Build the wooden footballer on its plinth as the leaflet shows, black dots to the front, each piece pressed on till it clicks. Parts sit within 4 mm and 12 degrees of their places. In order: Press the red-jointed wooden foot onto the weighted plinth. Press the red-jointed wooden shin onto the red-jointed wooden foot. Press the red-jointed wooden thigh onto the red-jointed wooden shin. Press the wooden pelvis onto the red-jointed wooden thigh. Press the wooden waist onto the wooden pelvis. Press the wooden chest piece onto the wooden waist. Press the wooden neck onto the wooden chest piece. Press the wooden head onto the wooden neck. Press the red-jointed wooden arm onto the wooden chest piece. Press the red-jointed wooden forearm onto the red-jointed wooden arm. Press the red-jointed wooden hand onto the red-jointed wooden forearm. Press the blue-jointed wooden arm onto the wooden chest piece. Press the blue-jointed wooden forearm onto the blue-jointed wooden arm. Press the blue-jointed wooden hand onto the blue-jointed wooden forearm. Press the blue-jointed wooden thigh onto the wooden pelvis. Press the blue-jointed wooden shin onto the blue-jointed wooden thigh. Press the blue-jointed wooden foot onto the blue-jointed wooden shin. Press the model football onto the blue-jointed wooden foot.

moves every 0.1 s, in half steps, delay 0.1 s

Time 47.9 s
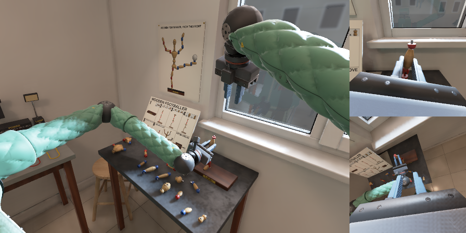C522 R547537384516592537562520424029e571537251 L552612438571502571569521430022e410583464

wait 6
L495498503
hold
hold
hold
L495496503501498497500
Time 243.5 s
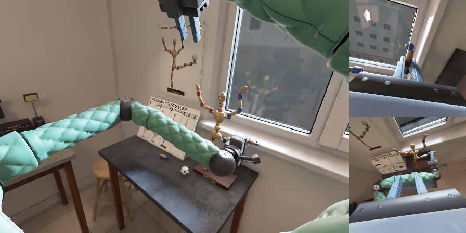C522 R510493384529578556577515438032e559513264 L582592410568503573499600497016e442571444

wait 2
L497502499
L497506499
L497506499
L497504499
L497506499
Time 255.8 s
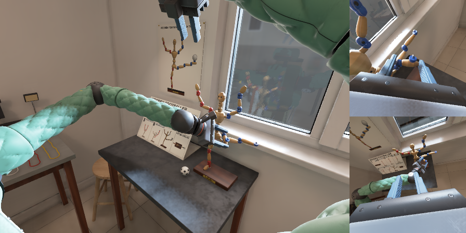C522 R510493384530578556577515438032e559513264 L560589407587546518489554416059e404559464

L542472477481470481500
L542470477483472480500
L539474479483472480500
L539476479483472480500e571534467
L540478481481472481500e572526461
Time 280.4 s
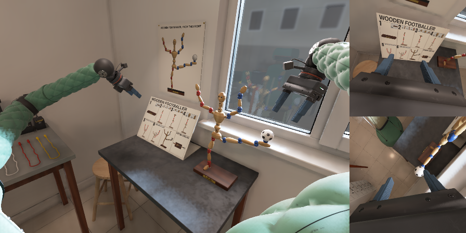C522 R595551385462592495486500599080e562522275 L451566482555572542567493426072e306579465

hold
hold
R498498497
hold
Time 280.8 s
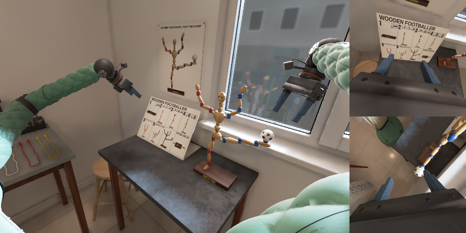C522 R595551385462592495486500599080e562522275 L451566482555572543567493426072e306579465

R500498496
hold
hold
hold
hold
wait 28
done
